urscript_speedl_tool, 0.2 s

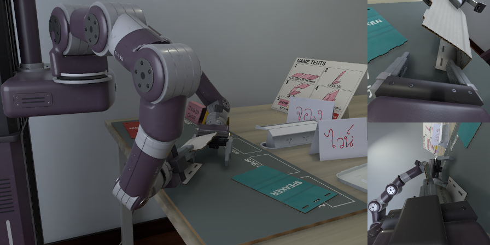R 12 298 799, 51 -6 86, 30 95 -11, 2. L 78 369 917, -19 51 -84, -97 1 23, 94. Base. Camera 400, 0 27 96, 100 0 0

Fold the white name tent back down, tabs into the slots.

speedl(in_tool([0.004, 0.037, 0.004, -0.12, 0.00, 0.63]), a=5) # right
rq_move(255) # right
speedl(in_tool([0.000, 0.000, 0.000, 0.00, 0.00, 0.00]), a=5) # left
rq_move(1) # left
set_base([0.000, 0.000, 0.00])
